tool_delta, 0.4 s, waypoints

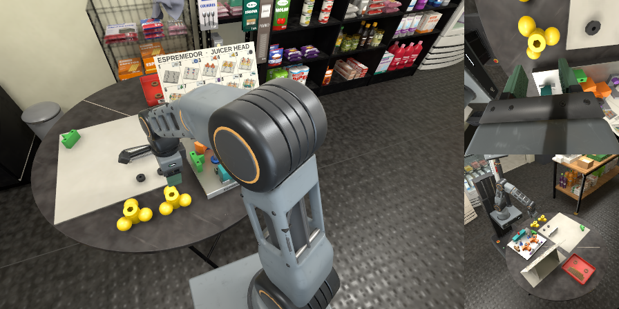R -177 521 387, -6 100 -4, -48 0 88, 56. Base. Head -20 49. Camera 665, 0 75 66, 100 0 0

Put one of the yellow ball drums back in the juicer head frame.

R517492546500492500500
